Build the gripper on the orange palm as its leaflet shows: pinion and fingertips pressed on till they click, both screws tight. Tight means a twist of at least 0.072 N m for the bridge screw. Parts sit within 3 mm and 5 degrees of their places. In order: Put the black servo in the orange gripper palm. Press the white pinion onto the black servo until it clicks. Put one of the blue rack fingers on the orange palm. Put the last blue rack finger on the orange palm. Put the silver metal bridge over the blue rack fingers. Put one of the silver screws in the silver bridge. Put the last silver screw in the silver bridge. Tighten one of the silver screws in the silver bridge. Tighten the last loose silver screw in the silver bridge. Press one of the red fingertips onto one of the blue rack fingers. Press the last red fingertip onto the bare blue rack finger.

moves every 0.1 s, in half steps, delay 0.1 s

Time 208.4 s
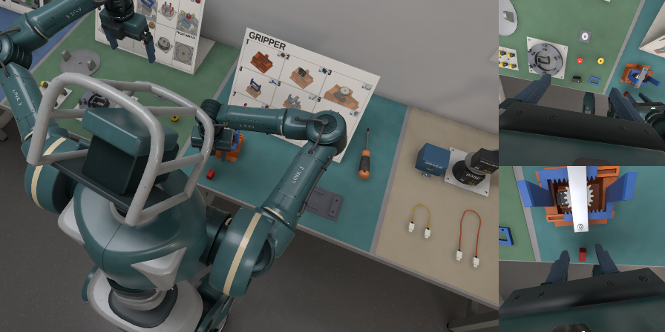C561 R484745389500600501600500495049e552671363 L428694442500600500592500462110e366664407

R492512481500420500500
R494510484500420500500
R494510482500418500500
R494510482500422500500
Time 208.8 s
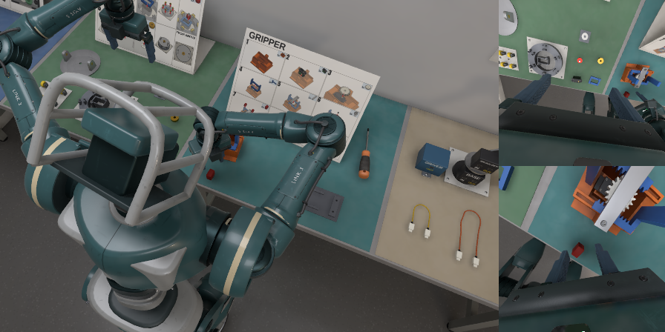C561 R483748386500600501585500552049e552673364 L428693442500600500592500462110e366664407

R494510484498430499500
R495508488498446499500
R498504491500464500500
R499502496500482500500
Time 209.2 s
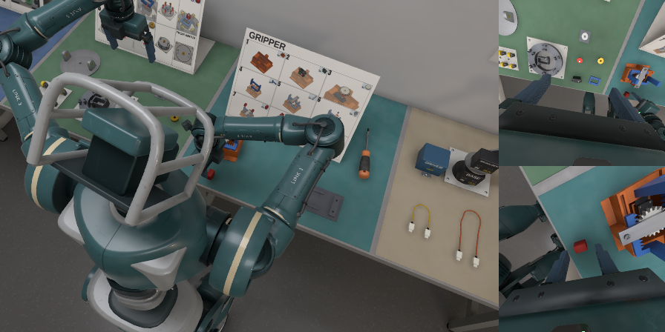C561 R482750382500600500549500587049e552675364 L428693442500600500592500462110e366664407

hold
hold
hold
hold
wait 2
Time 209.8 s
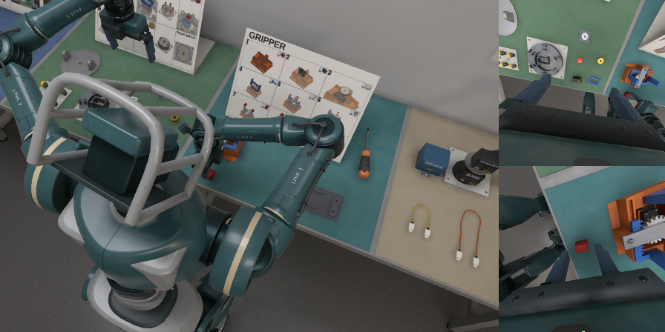C561 R482750382500600500542500591049e552675364 L428693442500600500592500462110e366664407

R500506500
R502514499499502502500
R502524499
R501530498500504500500
R501532498
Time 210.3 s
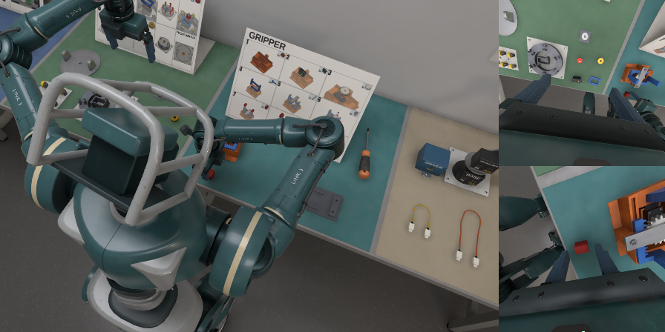C561 R482753382499600500543500590049e552677364 L428693442500600500592500462110e366664407

R500528500e497508503
R500518500
R500510500
R500504500
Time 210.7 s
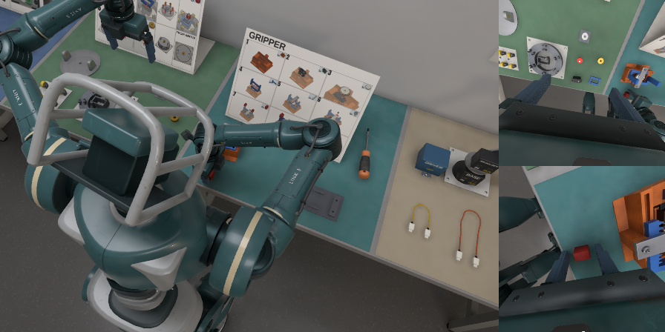C561 R482758382500600500544500590049e551680365 L428694442500600500592500462110e366664407

hold
hold
R500500500500500500460
R500500500500500500460
